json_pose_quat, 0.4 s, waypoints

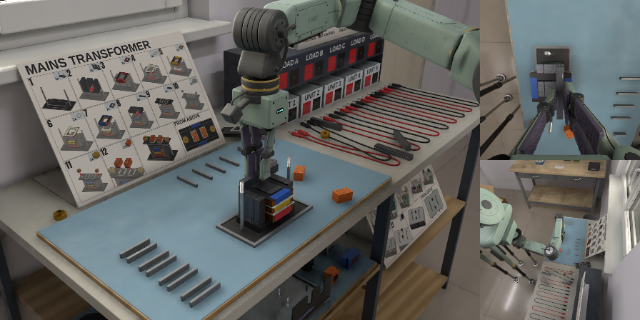R 584 227 110, 0 -1 -100, 99 -13 0, 11. Base. Camera 168 894 512, 51 -74 -44, -83 -56 0
{"arm": {"position": [0.584, 0.227, 0.110], "rotation": [0.002, 0.753, 0.658, -0.004], "gripper": 0.011}, "base": [0.000, 0.000, 0.000]}

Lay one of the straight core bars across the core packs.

{"arm": {"position": [0.584, 0.227, 0.108], "rotation": [0.001, 0.754, 0.657, -0.002], "gripper": 0.000}}
